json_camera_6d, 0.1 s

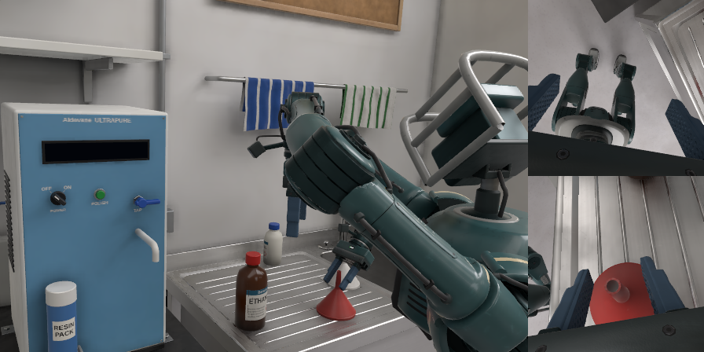R 205 303 1305, -59 74 -31, -62 -17 77, 50. L 62 85 856, -5 98 18, 20 -17 97, 110. Camera 617, 5 -98 -18
{"right": {"position": [0.205, 0.303, 1.305], "rotation": [-0.517, -0.645, -0.562, -0.619, -0.172, 0.767], "gripper": 0.050}, "left": {"position": [0.062, 0.085, 0.856], "rotation": [-0.979, -0.084, 0.188, 0.200, -0.166, 0.966], "gripper": 0.110}}

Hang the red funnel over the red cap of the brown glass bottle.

{"right": {"position": [0.205, 0.302, 1.305], "rotation": [-0.517, -0.645, -0.562, -0.619, -0.172, 0.767], "gripper": 0.010}, "left": {"position": [0.062, 0.085, 0.856], "rotation": [-0.979, -0.084, 0.188, 0.200, -0.166, 0.966], "gripper": 0.110}}
